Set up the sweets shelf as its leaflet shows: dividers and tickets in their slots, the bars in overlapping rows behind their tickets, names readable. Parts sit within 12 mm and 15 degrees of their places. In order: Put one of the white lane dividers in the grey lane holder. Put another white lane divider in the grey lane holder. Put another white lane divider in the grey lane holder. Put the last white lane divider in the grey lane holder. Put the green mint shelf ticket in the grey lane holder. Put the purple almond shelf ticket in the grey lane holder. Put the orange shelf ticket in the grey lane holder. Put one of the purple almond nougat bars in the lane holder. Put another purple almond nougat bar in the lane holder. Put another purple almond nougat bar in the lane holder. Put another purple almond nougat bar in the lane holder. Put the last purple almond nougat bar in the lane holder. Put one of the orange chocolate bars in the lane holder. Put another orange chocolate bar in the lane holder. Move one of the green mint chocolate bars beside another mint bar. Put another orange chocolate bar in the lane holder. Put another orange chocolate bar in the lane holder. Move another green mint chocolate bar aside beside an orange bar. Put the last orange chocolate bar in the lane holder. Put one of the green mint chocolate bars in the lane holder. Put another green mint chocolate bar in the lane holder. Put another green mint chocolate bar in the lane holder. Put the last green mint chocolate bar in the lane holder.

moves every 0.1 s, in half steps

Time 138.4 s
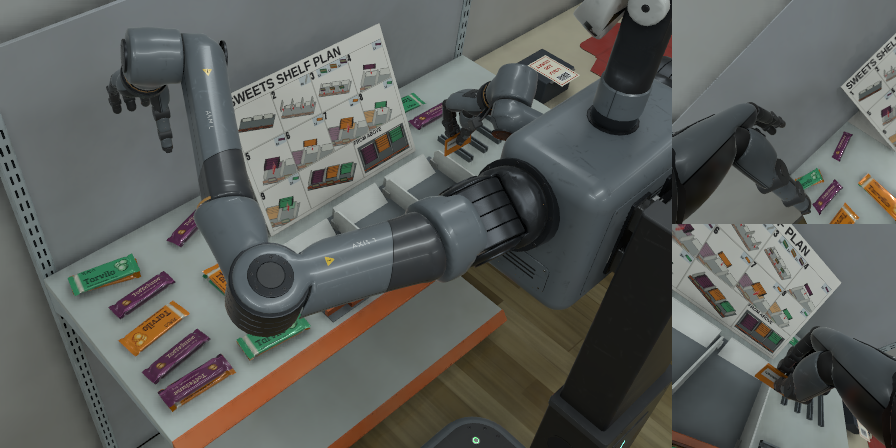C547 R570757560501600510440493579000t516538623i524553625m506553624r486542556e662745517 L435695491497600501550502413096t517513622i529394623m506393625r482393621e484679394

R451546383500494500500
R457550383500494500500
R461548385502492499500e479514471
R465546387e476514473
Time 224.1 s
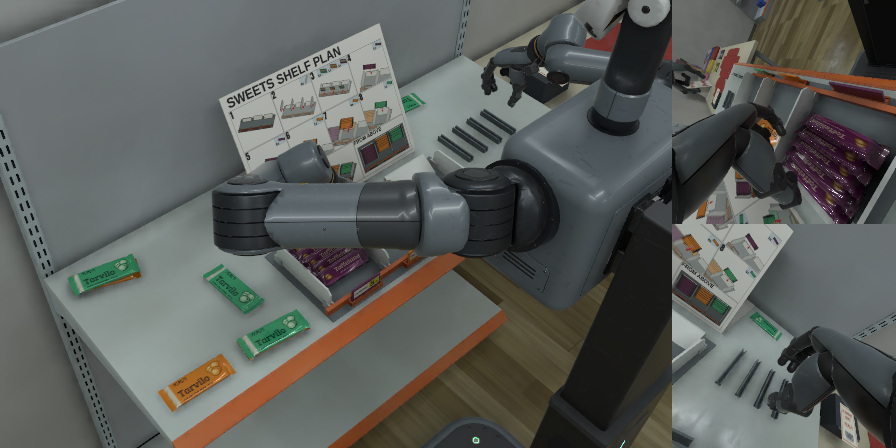C547 R599757598497600503434496575042t517517624i526576625m506576625r487540567e692706534 L504775510477595521409486462034t517489612i527419613m506457574r487460566e476681427

L447500438510434477500
L451500437509432480500
L454500434508432481500
L460502435506432482500
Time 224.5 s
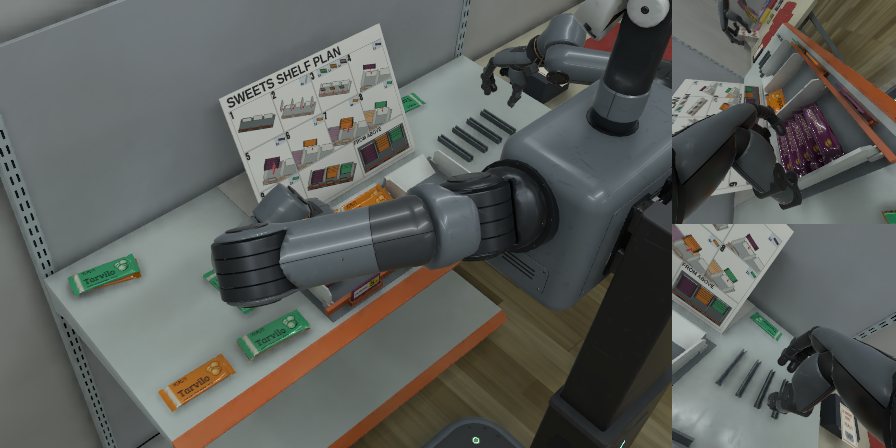C547 R598757598497600503434496575042t517517624i526576625m506576625r487540567e692706534 L495775495483597516439502421034t517489612i527419613m506457574r487460566e480679404

L461506433505432483500
L465506428505432483500
L467502424503430485500
L469498424501430486500
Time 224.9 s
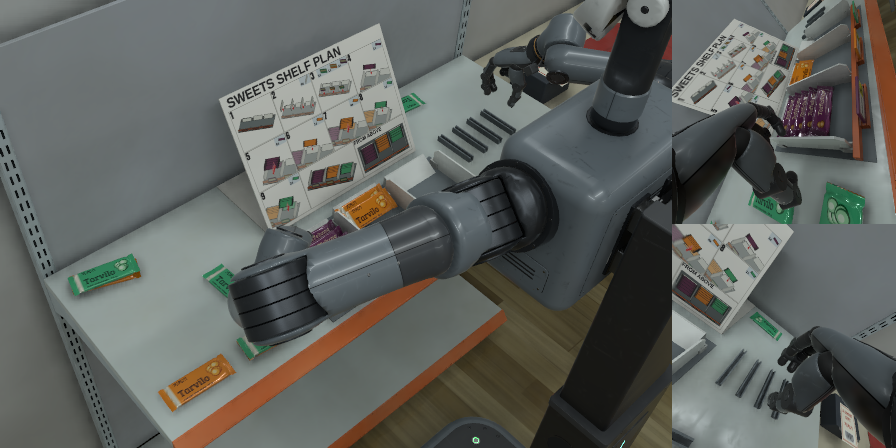C547 R598757598497600503434496575042t517517624i526576625m506576625r487540567e692706534 L489776482487599511481508402034t517489612i527419613m506457574r487460566e487675388

L474496426500430487500
L476498426497430487500
L475500428497432487500
L474504433497436490500
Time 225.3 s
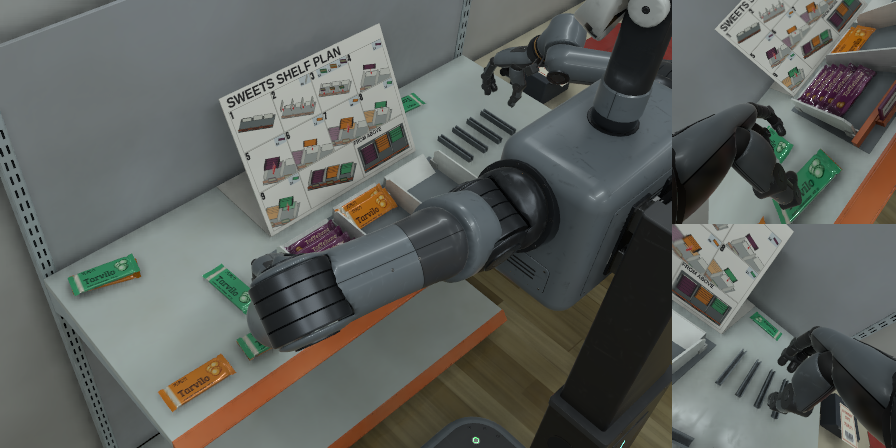C547 R599757598497600503434496575042t517517624i526576625m506576625r487540567e692706534 L484775467494600505534507406034t517489612i527419613m506457574r487460566e494666381

L477510444497444493500
L484520461496456495500
L491528482496470498500
L496520495496484498500
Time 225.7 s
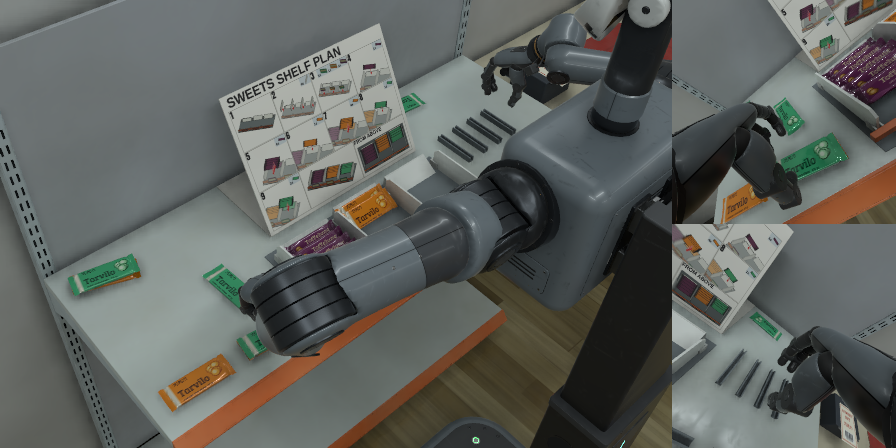C547 R599757598497600503434496575042t517517624i526576625m506576625r487540567e692706534 L480779459497600501565502424034t517489612i527419613m506457574r487460566e495666380

hold
L501500502500500500500
hold
hold
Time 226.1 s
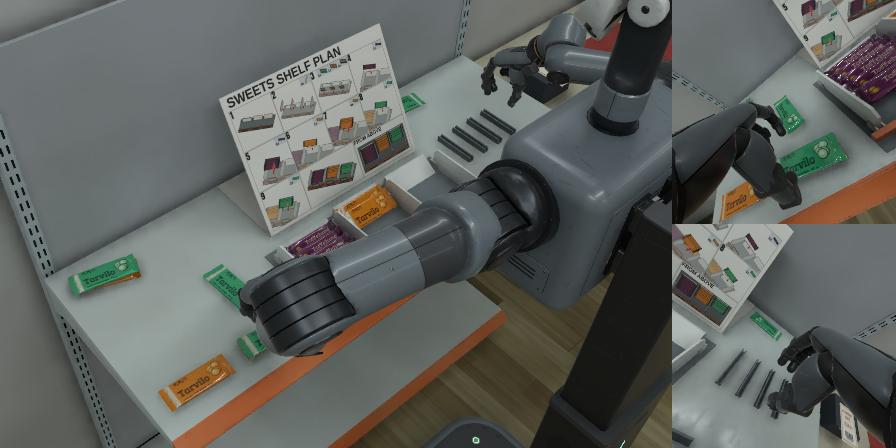C547 R599757598497600503434496575042t517517624i526576625m506576625r487540567e692706534 L480779459497600500566502425034t517489612i527419613m506457574r487460566e494667380

L501520502
L501540502
L503548500500502500500
L502544499
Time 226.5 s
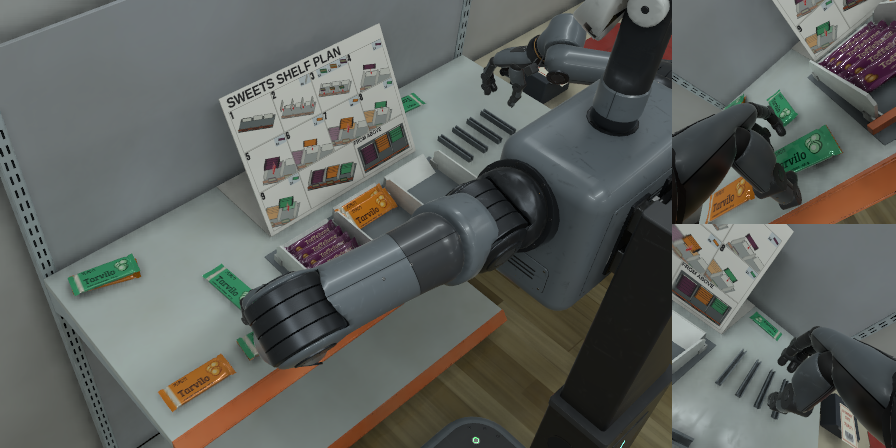C547 R598757598497600503434496575042t517517624i526576625m506576625r487540567e692706534 L481786459498600500565502424034t517489612i527419613m506457574r487460566e493673380

L500534500
L500522500
L500510500
hold
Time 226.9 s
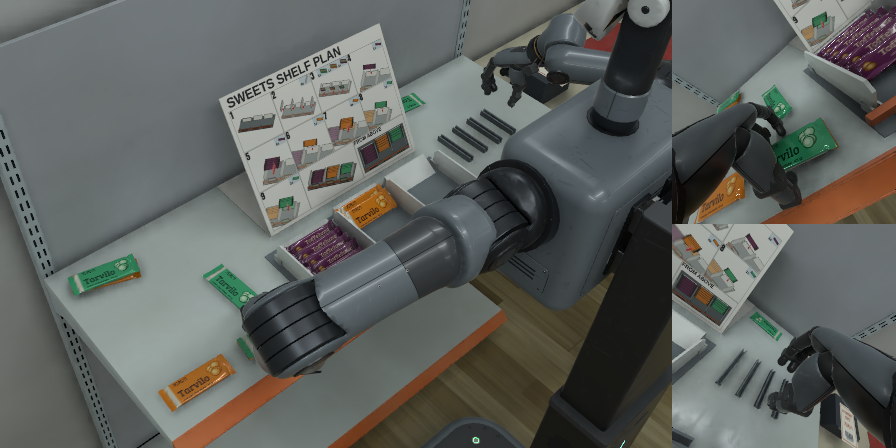C547 R599757598497600503434496575042t517517624i526576625m506576625r487540567e692706534 L481792459498600500565502424034t517489612i527419613m506457574r487460566e492678381

L500500500
hold
Lt501497496i500503496
L502502499t500492496i499508496
L502504499t501492498i500504499
Lt500498500i500502500
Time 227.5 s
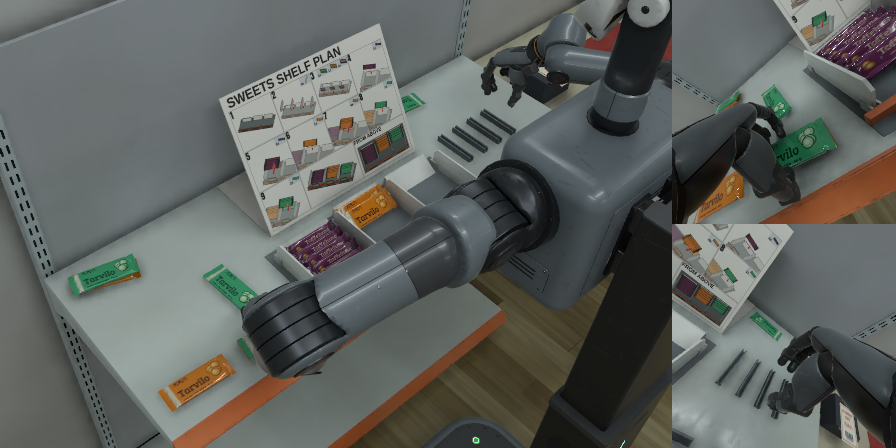C547 R599757598497600503434496575042t517517624i526576625m506576625r487540567e692706534 L481792459498600500565502424027t517484609i527424610m506457574r487460566e492679381

Lt501496498i500504498m500500498r500500498
Lt500497498m500500497r500500497
Lt500496498i500505498m500500497
Lm500500497r500500497
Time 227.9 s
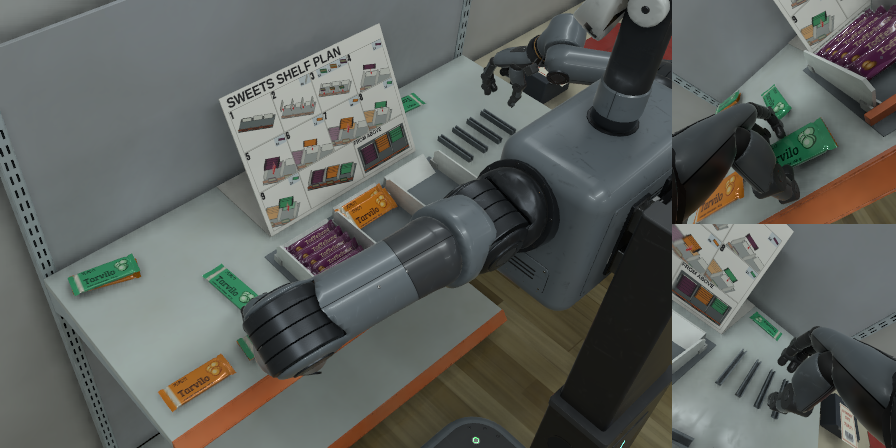C547 R599757598497600503434496575042t517517624i526576625m506576625r487540567e692706534 L481792459498600500565502424024t517482607i526426608m506456571r487460564e492679381

Lr500499498
Lt501495499i500504499m500500498r500499498
L500498500i500505499m500500498r500499498
L500484500
L498466501t501493499i500507498m500500497r500499498
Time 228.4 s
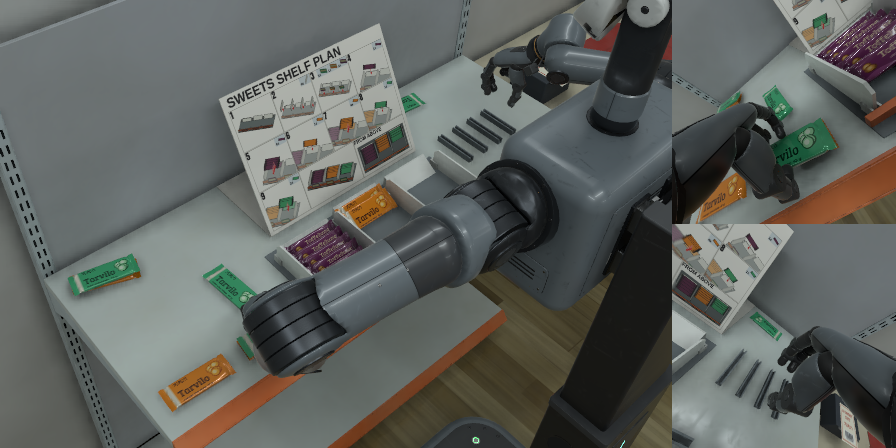C547 R598757598497600503434496575042t517517624i526576625m506576625r487540567e692706534 L481790459498600500565502424024t517481607i526426609m506456568r487459560e492678381

L492456509500504500500
L485456523500512500500t501492499i499508498m500500497r500499497
L465472549500528500500
L446490573500542500500
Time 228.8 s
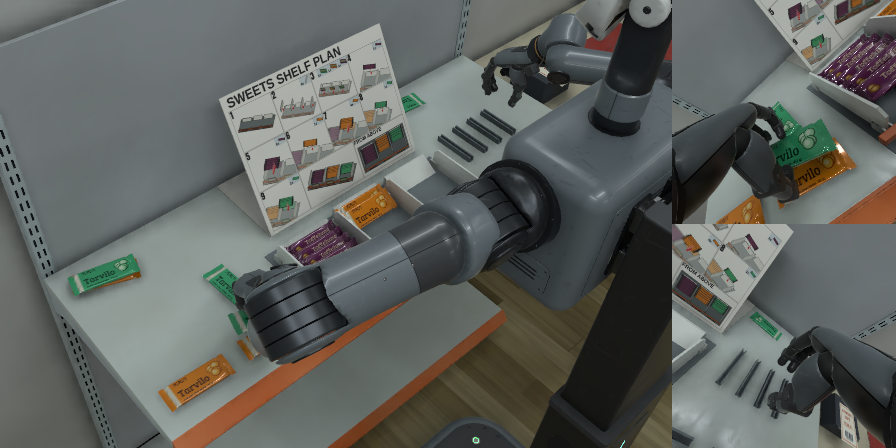C547 R599757598497600503434495575042t517517624i526576625m506576625r487540567e692706534 L475783466498600500553502415023t517481608i526426609m506456565r486457557e492673381

L442498581500546500500t501491498m500499499r500500499
L445500575502544499500
L451502570502542499500
L459500570501540502500
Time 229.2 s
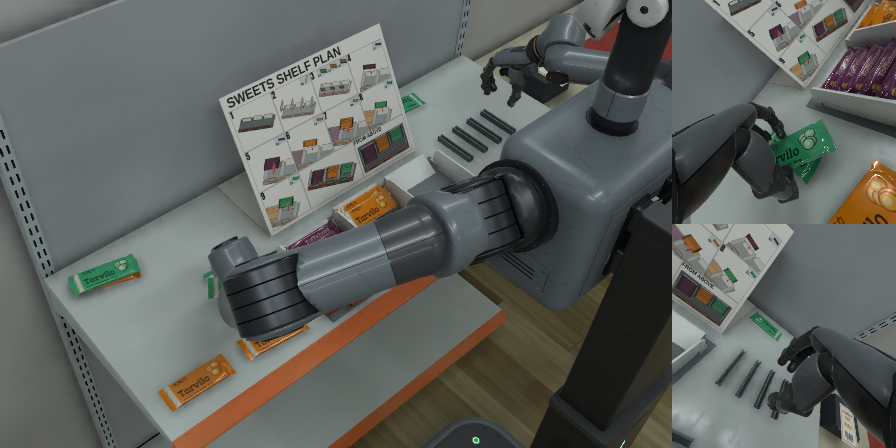C547 R598757598497600503434496575042t517517624i526576625m506576625r487540567e692706534 L465783479499600501526501404024t516481608i526426609m506455564r486457557e485678392

L463496571501538502500
L463494571501538502500e465484600
L462496583500548503500e470492609
L464502596498560501500e476508633
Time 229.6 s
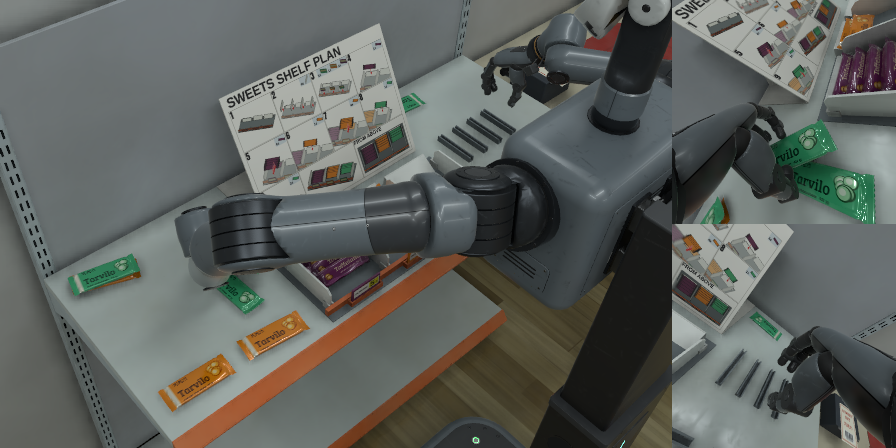C547 R598757598497600503434496575042t517517624i526576625m506576625r487540567e692705534 L456783498499600502489502401024t516481608i526426609m506455564r486457557e477676414

L471502601500564500500
L479504592501560502500
L487508567501550502500
L493518536500536500500
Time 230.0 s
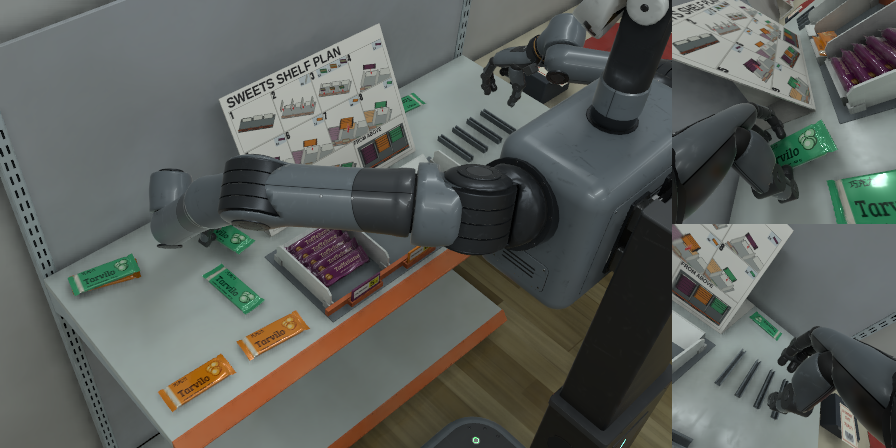C547 R598757598497600503434496575042t517517624i526576625m506576625r487540567e692706534 L451785514500600503452502412024t516481608i526426609m506455564r486457557e477684440

L497516513501520502500
L498508501
hold
hold
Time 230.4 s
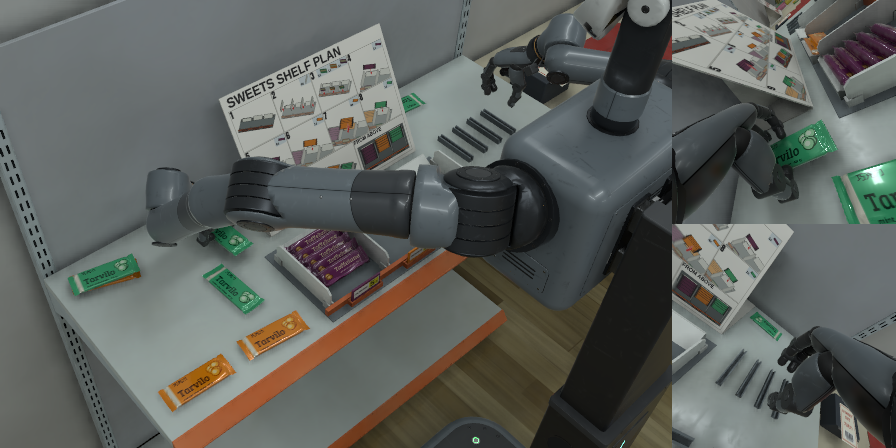C547 R598757598497600503434496575042t517517624i526576625m506576625r487540567e692706534 L450787515499600503444503417024t516481608i526426609m506455564r486457557e479688444

L500502500497500500500
L503514500494498499500
L504526502492496499500e507526512
L503530500e508534507
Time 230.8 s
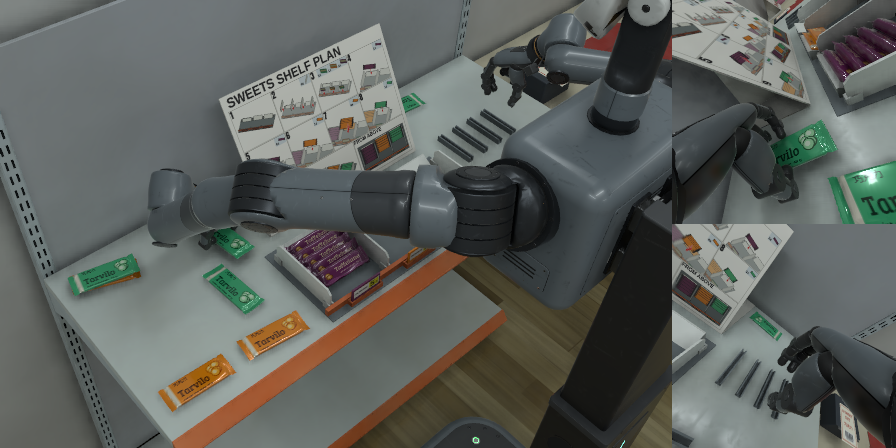C547 R599757598497600503434496575042t517517624i526576625m506576625r487540567e692705534 L451790516500600500445500416024t516481608i526426609m506455564r486457557e480691446

L502524499497498500500t503492498m500500499e505528506
L502514499e503516503
hold
hold
hold
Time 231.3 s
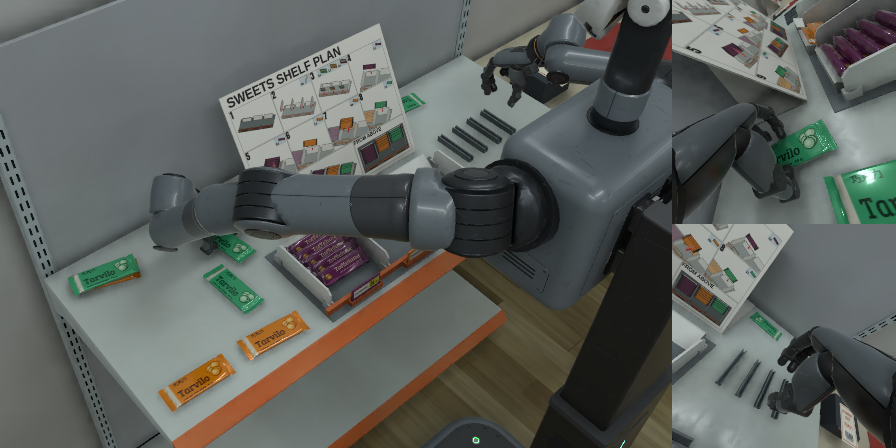C547 R599757598497600503434496575042t517517624i526576625m506576625r487540567e692706534 L451793516500600498446499416024t517481608i526426609m506455563r486457557e481695447

Lt501493499i500506498
Lt500498499i500502499
Lt500501500i500499500
Lt500502500i500498500
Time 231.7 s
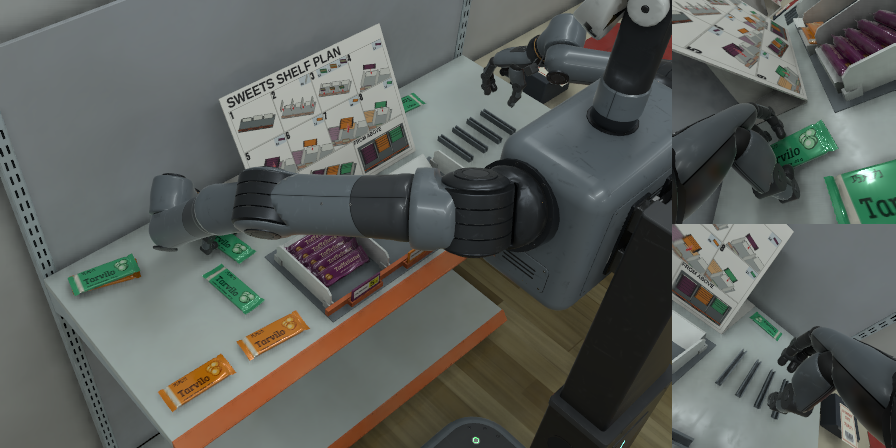C547 R598757598497600503434496575042t517517624i526576625m506576625r487540567e692706534 L451793516500600498446499416025t517482608i526426609m506455563r486457557e481695446

Lt500503500i500497500
Lt500505502i500495502m500501503r500501503
Lt500506504i500494504m500501507r500502506
Lt500504503m500501509r500502507
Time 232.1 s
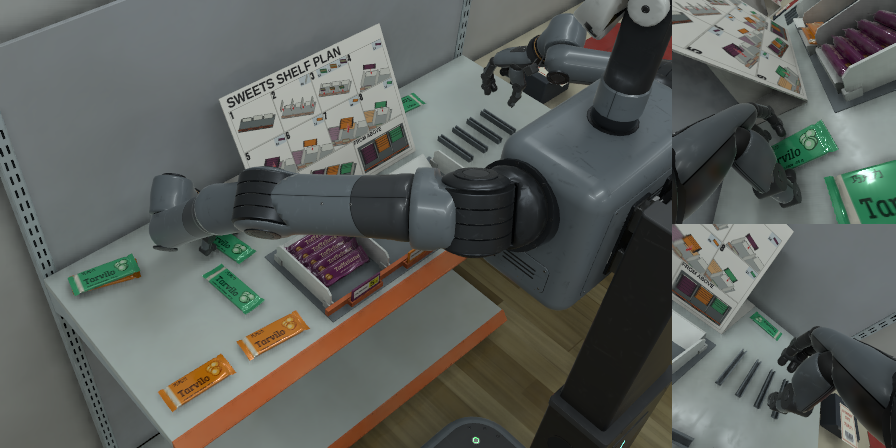C547 R599757598497600503434496575042t517517624i526576625m506576625r487540567e692706534 L451793516500600498446499416033t517487611i527420612m506457568r487459561e481695446

Lm500500506r500501506
Lm500499504r500500504
Lm500499503
Lm500500502
Lr500500501
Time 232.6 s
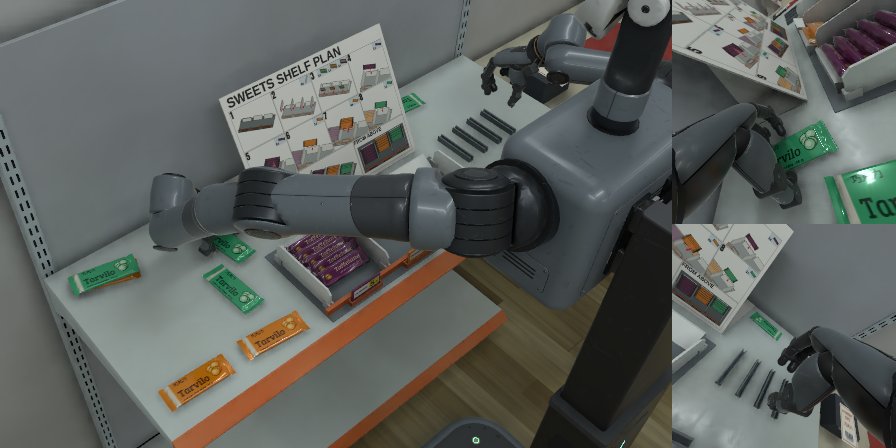C547 R599757598497600503434496575042t517517624i526576625m506576625r487540567e692706534 L451793516500600498446499416034t517488612i527419613m506456574r487459566e481695446

hold
Le499512493
L500500500e501524486
Le503528485
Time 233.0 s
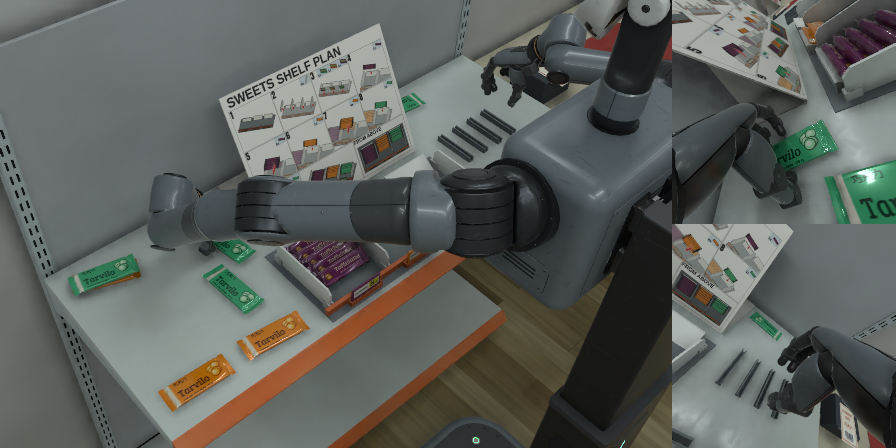C547 R599757598497600503434496575042t517517624i526576625m506576625r487540567e692706534 L451793516500600498446499416034t517488612i527419613m506456575r487460567e481697445

Le504528486
Le504526486
Le506526488
Le508526488
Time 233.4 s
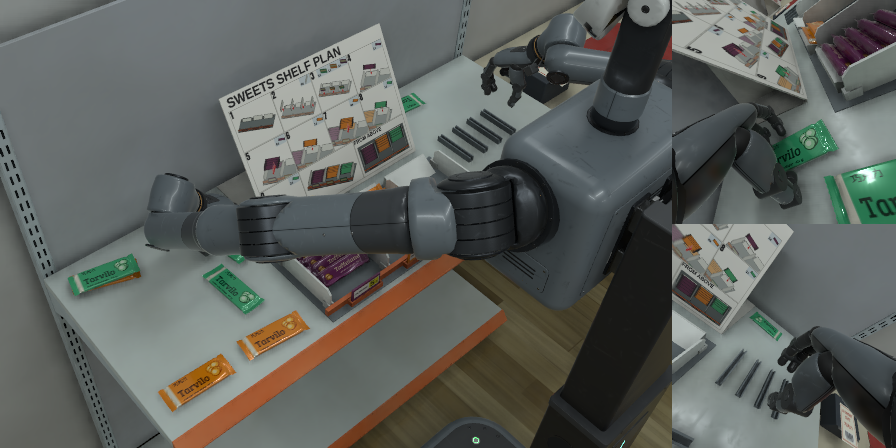C547 R598757598497600503434496575042t517517624i526576625m506576625r487540567e692706534 L451793516500600498446498416034t517488612i527419613m506456575r487460567e482703442

Le509526492
Le509526495
Le510526497
Le510524497
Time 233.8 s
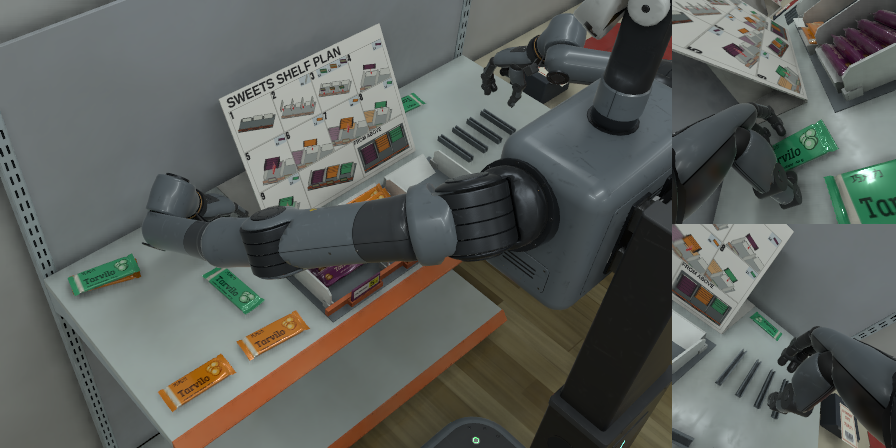C547 R598757598497600503434496575042t517517624i526576625m506576625r487540567e692705534 L451793516500600498446499416034t517488612i527419613m506456575r487460567e484708440

Le510524500
Le510522500
Le511522501
Le511522501
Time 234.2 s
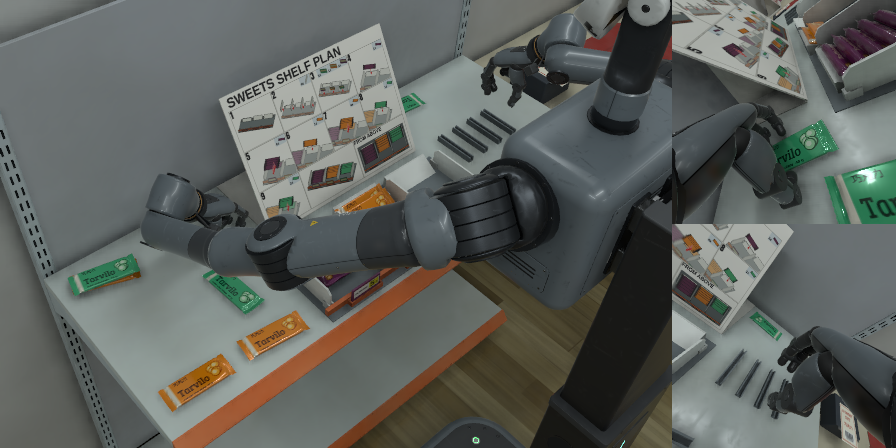C547 R599757598497600503434496575042t517517624i526576625m506576625r487540567e692705534 L451793516500600498446499416034t517488612i527419613m506456575r487460567e486713440

Le511520501
L498480501
L497454503
L494432499
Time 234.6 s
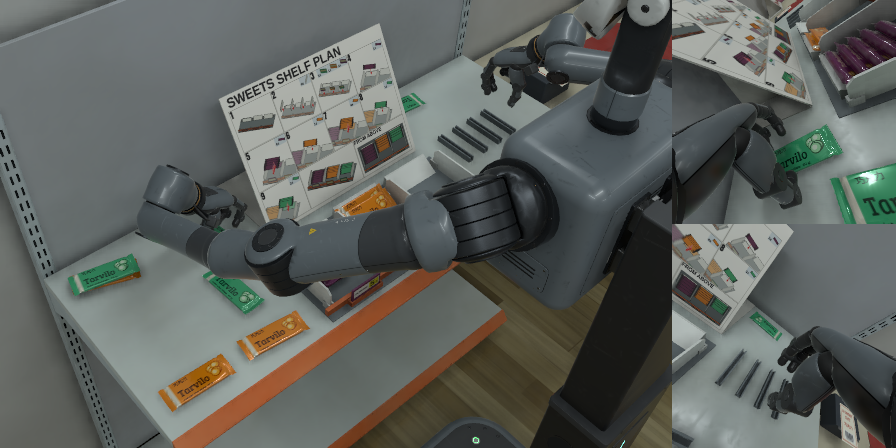C547 R598757598497600503434496575042t517517624i526576625m506576625r487540567e692706534 L451788516500600498446499416034t517488612i527419613m506456575r487460567e486714438

L494424492
L479436465500496500500e485480453
L462460431500490500500
L446482405502486499500
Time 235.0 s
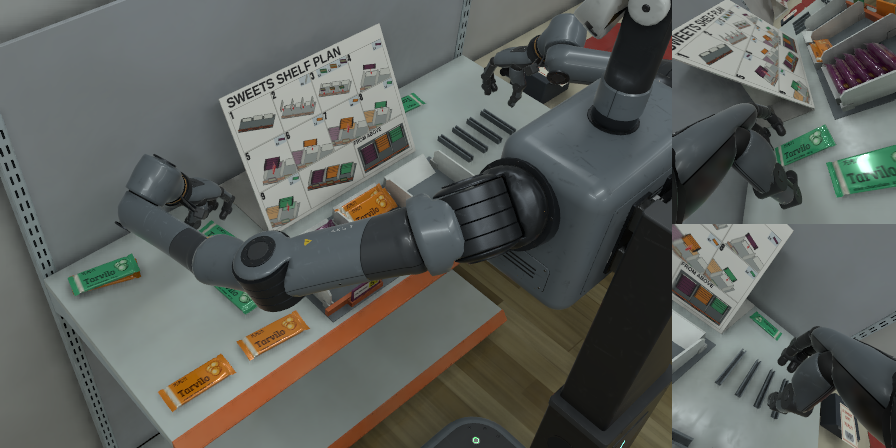C547 R599757598497600503434496575042t517517624i526576625m506576625r487540567e692706534 L445775506499600498450498413034t517488612i527418613m506456575r487460567e483709427

L436496395502482499500
L441504386500476500500
L454506377500468500500
L475502371501458502500
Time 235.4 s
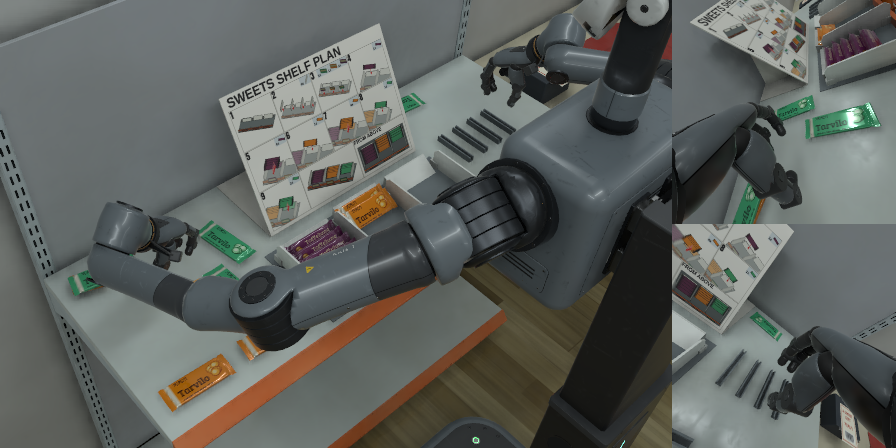C547 R598757598497600503434496575042t517517624i526576625m506576625r487540567e692706534 L434776480500600499470499405034t517488612i527419613m506456575r487460567e484707409

L495498367501448502500
L513496373501442502500
L525496387501442502500
L530496404501444502500
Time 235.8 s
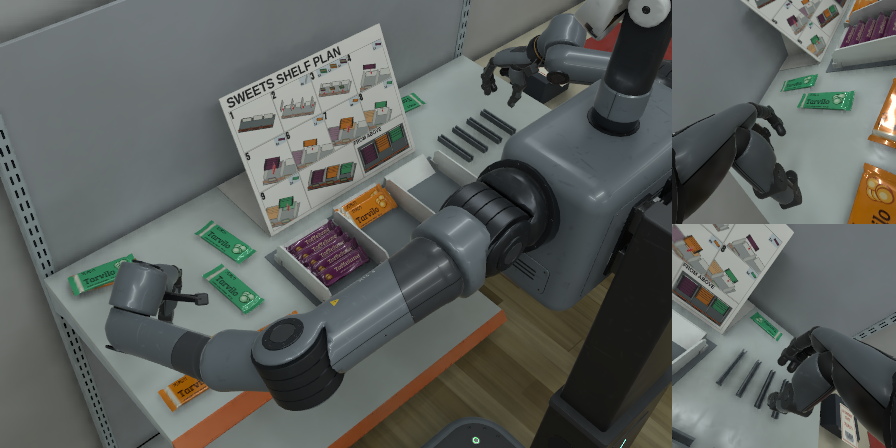C547 R598757597497600503434496575042t517517624i526576625m506576625r487540567e692706534 L437775455498600499512500401034t517488612i527419613m506456575r487460567e494695381

L531498418503448500500
L532502425503452500500
L530506426501452502500
L530514426500448500500
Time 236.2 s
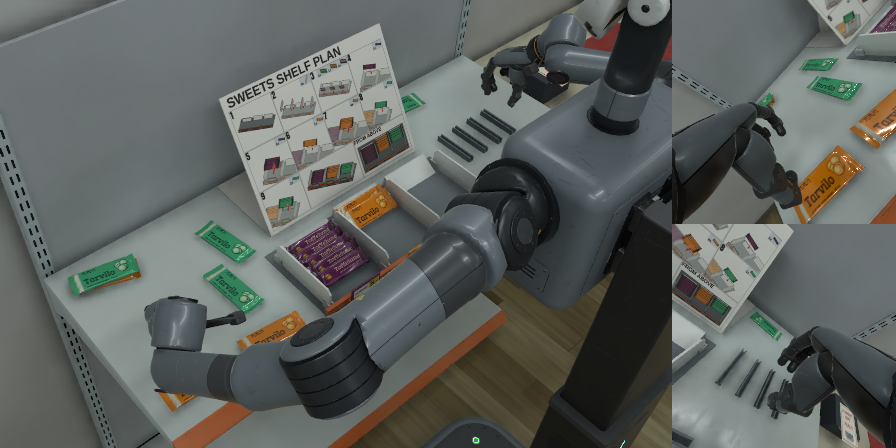C547 R599757598497600503434496575042t517517624i526576625m506576625r487540567e692706534 L444775441497600500543501410034t517488612i527419613m506456575r487460567e503679369

L530524432502446499500
L520532458503456500500
L509530485501470502500
L500518497498486501500
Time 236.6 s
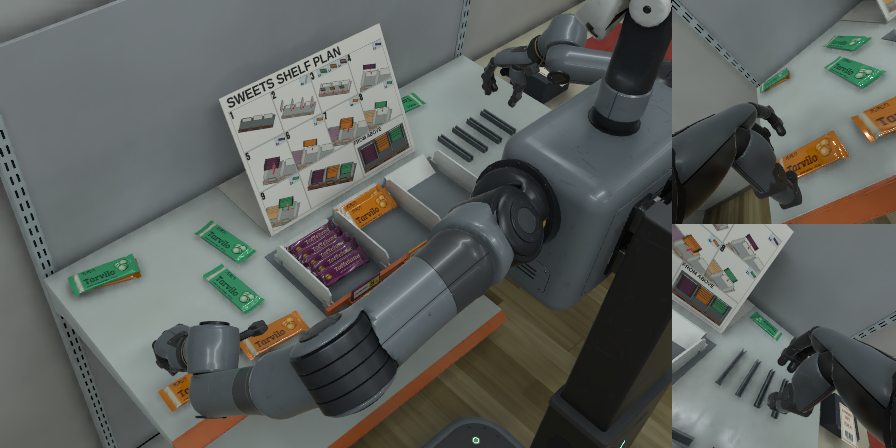C547 R599757598497600503434496575042t517517624i526576625m506576625r487540567e692706534 L448781433497600501571502429034t517488612i527419613m506456575r487460567e506674367

hold
L500502500500500500500
hold
hold
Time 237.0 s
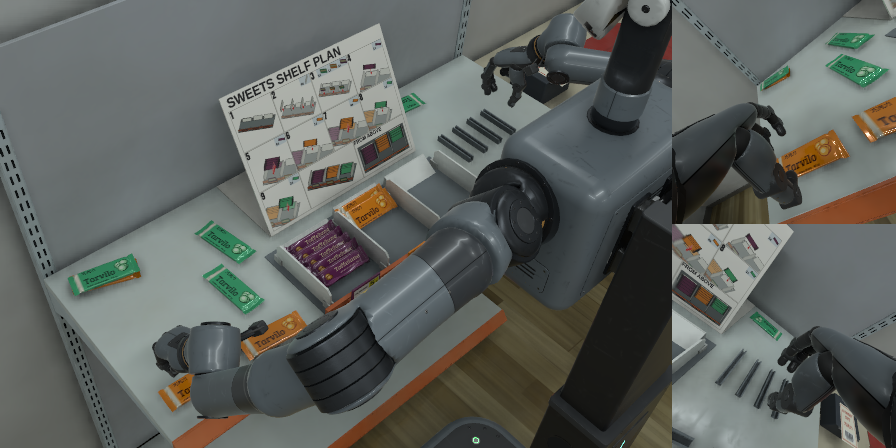C547 R599757598497600503434496575042t517517624i526576625m506576625r487540567e692706534 L448781433497600500571502430034t517488612i527419613m506456575r487460567e505673367

hold
L500502500
L501520504499500498500
L503538507
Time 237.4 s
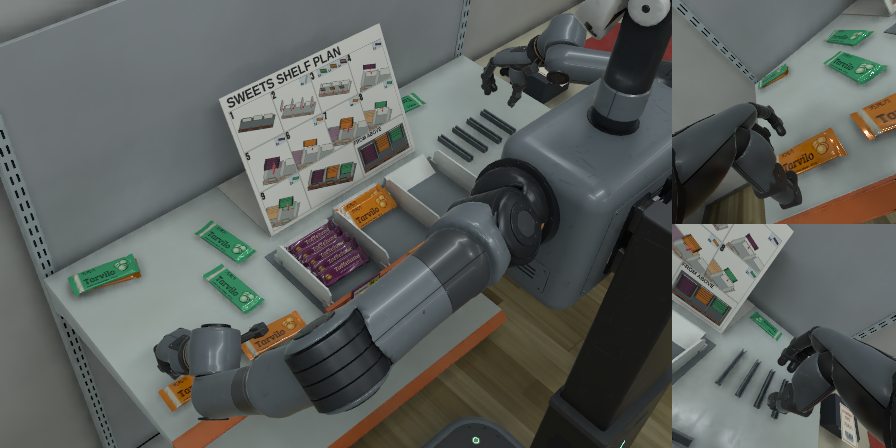C547 R599757598497600503434496575042t517517624i526576625m506576625r487540567e692706534 L449784433498600500571501430034t517488612i527419613m506456575r487460567e504675368

L502546509
L502548506
L501538504
L503526503
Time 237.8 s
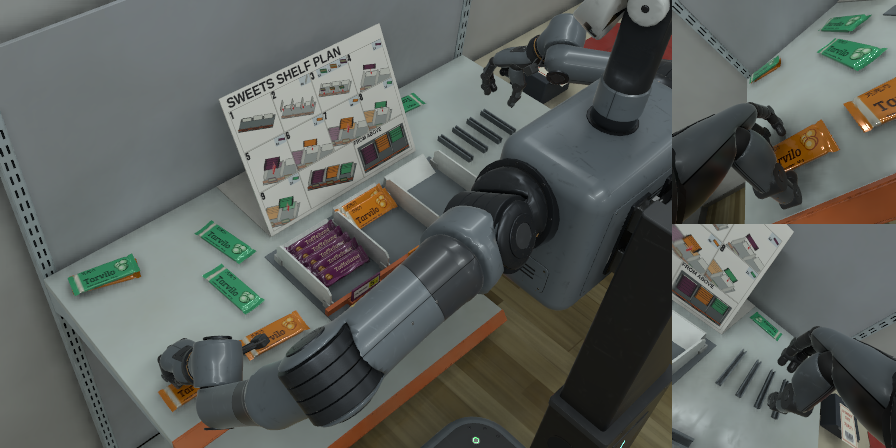C547 R598757598497600503434496575042t517517624i526576625m506576625r487540567e692706534 L449793434498600500571501430034t517488612i527419613m506456575r487460567e503683369

L503514500
hold
hold
hold
Lt500497496i500503496
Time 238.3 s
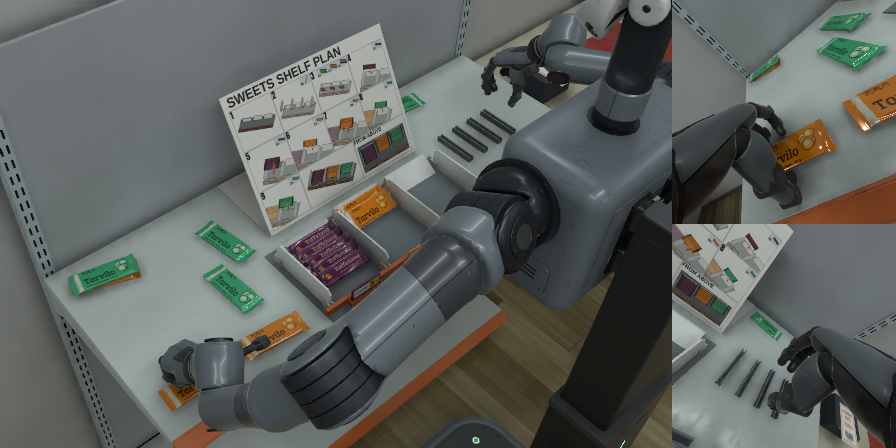C547 R599757598497600503434496575042t517517624i526576625m506576625r487540567e692706534 L449794435498600500571502430034t517488611i527419613m506456575r487460567e503685369

Lt500492496i499509496
Lt500493499i500501500
Lt500497500i500503499m500500499r500500499
Lt501494498i500507497m500500497r500500497
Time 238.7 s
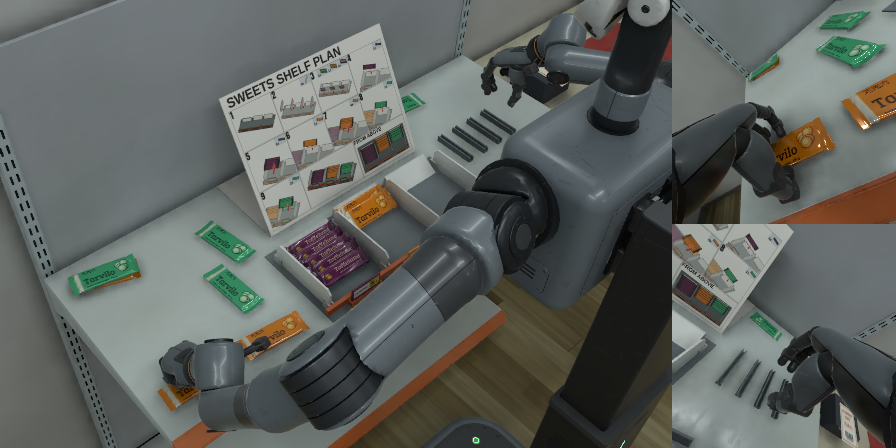C547 R599757598497600503434496575042t517517624i526576625m506576625r487540567e692706534 L449794434498600500571501430026t517482609i527424610m506456574r487460566e503685369

L500500500t501493497i500510495
Lt501495498i500506498m500500497r500500497
Lm500500497r500500497
Lm500500497r500500497
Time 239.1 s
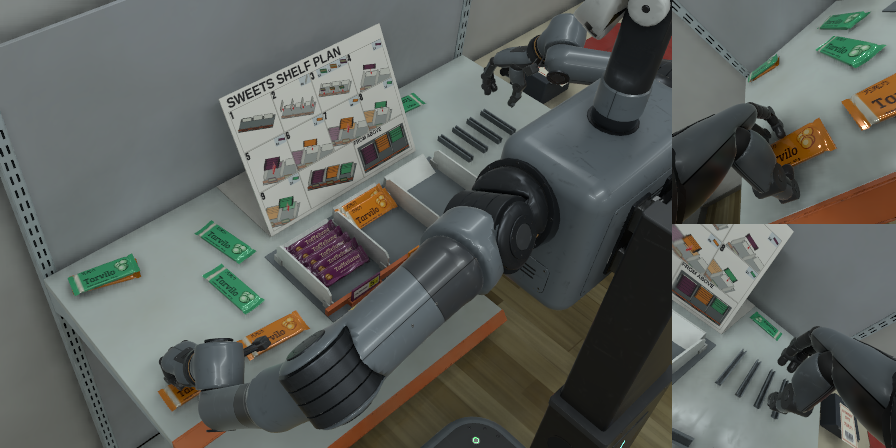C547 R599757598497600503434496575042t517517624i526576625m506576625r487540567e692706534 L449794435498600500571501430024t517481607i526426608m506456570r487459562e503685369

Lt500494499i499506499m500500497r500500497
L500498500
L501482502t501492498i500508498m500500497r500499497
L501462502
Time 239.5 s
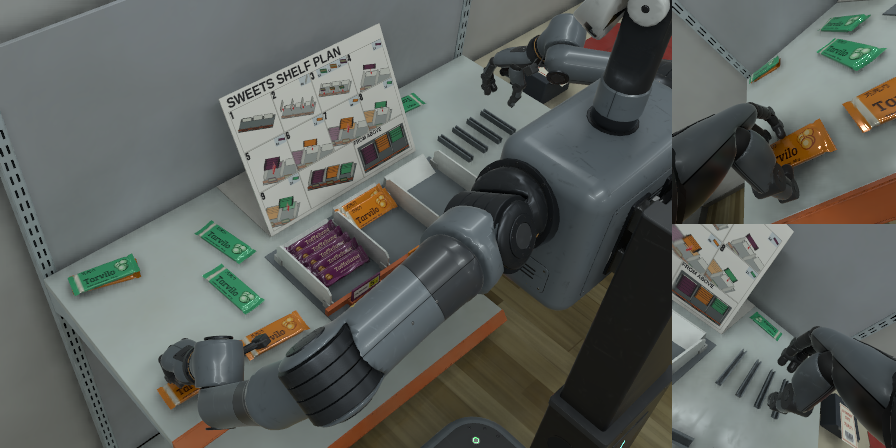C547 R598757598497600503434496575042t517517624i526576625m506576625r487540567e692706534 L449792435498600500571502430023t517481608i526426609m506456566r487459559e503683369

L500444500
L499434498m500499498r500499498
L502432512
L510438541503498503500
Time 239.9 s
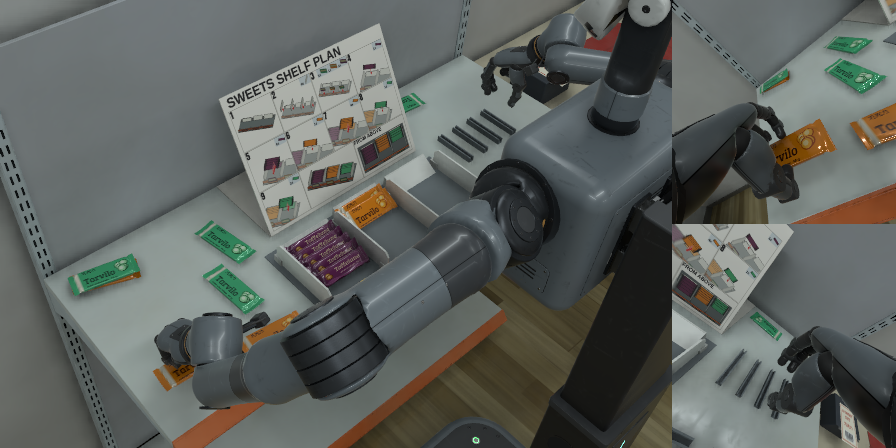C547 R599757598497600503434496575042t517517624i526576625m506576625r487540567e692706534 L449778436497600500571502430024t517481608i526426609m506455564r486458556e503670370

L515452563507498505500
L518476563505500503500
L516492554505500503500
L511494548505500506500e482502519
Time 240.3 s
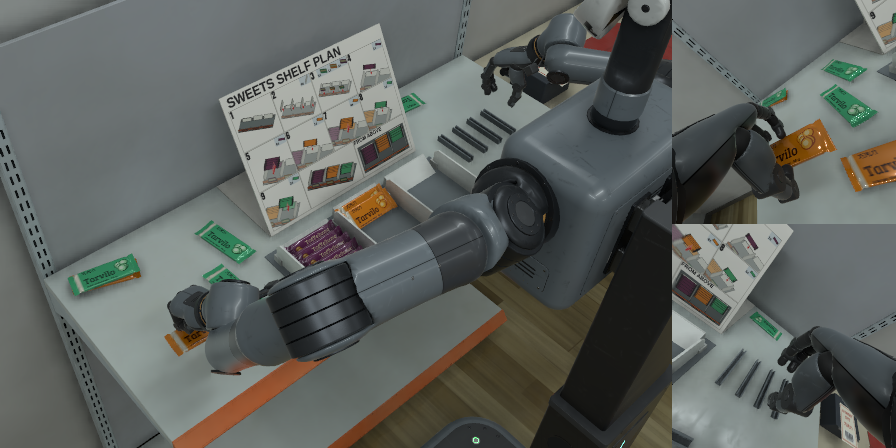C547 R599757598497600503434496575042t517517624i526576625m506576625r487540567e692706534 L453773450494600504571507430024t517481608i526426609m506455564r486458556e499664376

L511494545504500505500e496526495
L519498552505498503500e500548484
L527502568507498505500e500572482
L531502583508500507500
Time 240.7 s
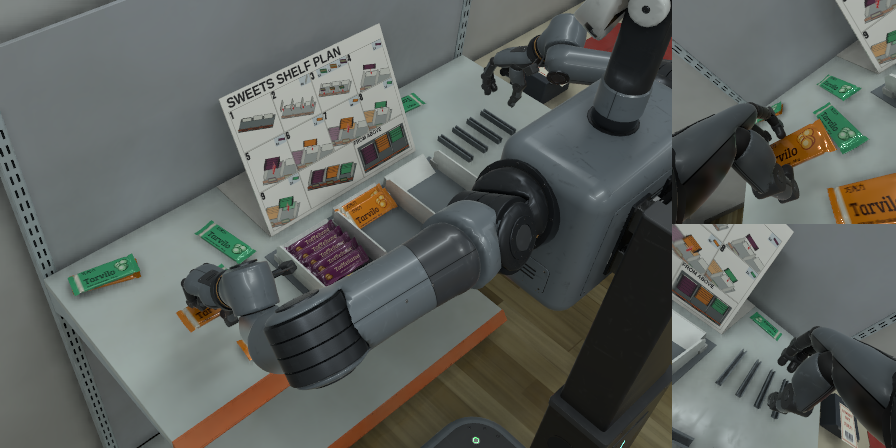C547 R599757598497600503434496575042t517517624i526576625m506576625r487540567e692706534 L456773460491599508572512432024t517481608i526426609m506455564r486458556e499673374

L541502598509500508500
L551500613510500510500
L562498615510500510500
L569498604510498510500e500612541
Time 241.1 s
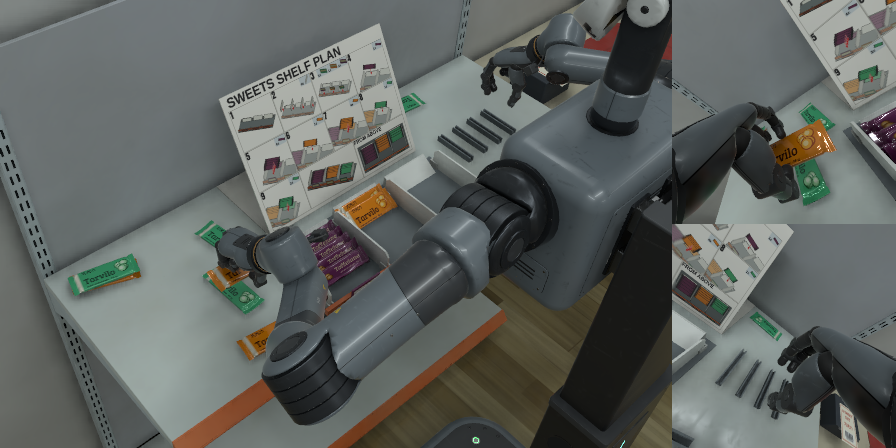C547 R598757598497600503434496575042t517517624i526576625m506576625r487540567e692706534 L469773486484598515571522433024t517481608i526426609m506455564r486458556e497697377

L575498596509498508500e505604547
L580500592509500508500e511602555
L587498589511500507500e519598562
L594496584511498507500e524592568
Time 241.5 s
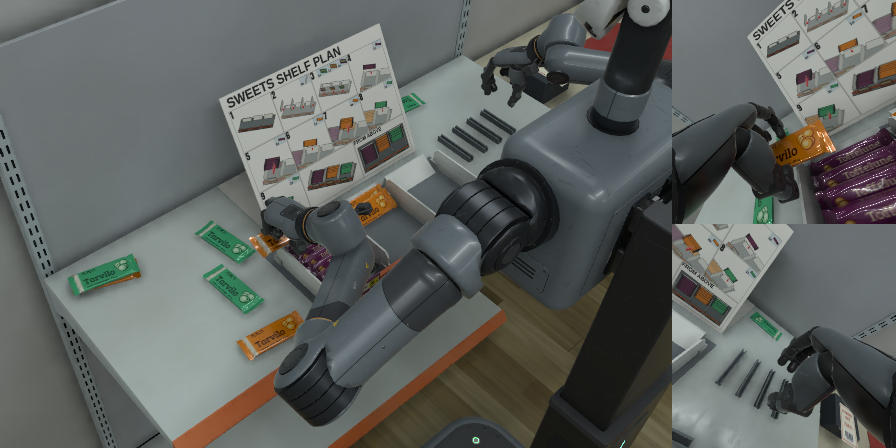C547 R598757598497600503434496575042t517517624i526576625m506576625r487540567e692706534 L487773506478595522570531436024t517481608i526426609m506455564r486458556e500719389

L597496578509498508500e528582573
L598498573508500507500e532572574
L601498570508500507500e539566577
L605500569508500507500e544562580
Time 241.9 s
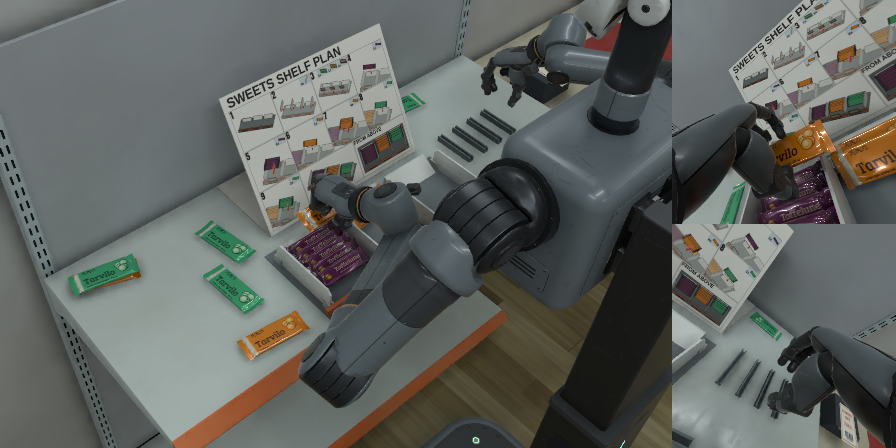C547 R599757598497600503434496575042t517517624i526576625m506576625r487540567e692705534 L508773522473592527569538438024t517481608i526426609m506455564r486458556e507736406

L598498567508500504500e544550580
L583498561507500505500e541538575
L563506546507500505500e533526556
L544518529507500505500e525516534
